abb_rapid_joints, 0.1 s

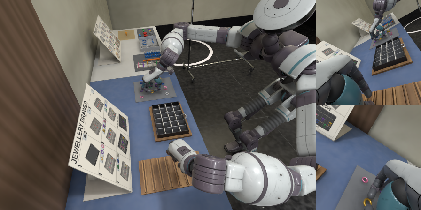R joints 123 50 -85 114 53 -84 77, 780 -181 17, 0 0 -100, 98 -21 0, 5, tips 24 39 134, 27 73 136, 9 54 85. L joints 99 52 -36 76 107 -89 -55, 816 372 92, 5 -20 -98, -25 95 -21, 1, tips 22 -43 153, 24 -74 155, 9 -55 92. Torso joints 280. Base. Camera 966 719 742, -17 -71 -68, -96 28 -5
T_ROB_R: MoveAbsJ [122.8,50.0,-85.1,113.8,52.8,-84.1,76.8], vmax, fine, tool0;
T_ROB_R: g_MoveTo 4.7;
T_ROB_R: Set_thumb [24.0,38.5,133.6];
T_ROB_R: Set_index [26.7,73.0,135.6];
T_ROB_R: Set_middle [8.8,54.2,85.3];
T_ROB_L: MoveAbsJ [98.6,51.6,-35.8,76.1,106.7,-89.4,-55.2], vmax, fine, tool0;
T_ROB_L: g_MoveTo 1.1;
T_ROB_L: Set_thumb [21.5,-42.7,152.6];
T_ROB_L: Set_index [23.9,-73.7,154.8];
T_ROB_L: Set_middle [8.9,-54.7,92.4];
Set_torso [279.9];
Set_base [0.0,0.0,0.0];

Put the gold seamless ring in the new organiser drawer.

T_ROB_R: MoveAbsJ [123.8,48.2,-83.7,114.4,54.6,-85.9,76.7], vmax, fine, tool0;
T_ROB_R: g_MoveTo 0.0;
T_ROB_R: Set_thumb [24.2,41.9,132.4];
T_ROB_R: Set_index [26.8,69.7,134.2];
T_ROB_R: Set_middle [8.8,54.1,84.0];
T_ROB_L: MoveAbsJ [98.6,51.5,-35.8,75.9,106.7,-89.4,-55.3], vmax, fine, tool0;
T_ROB_L: g_MoveTo 1.7;
T_ROB_L: Set_thumb [22.1,-42.9,152.6];
T_ROB_L: Set_index [23.7,-73.7,154.7];
T_ROB_L: Set_middle [8.9,-54.7,92.5];
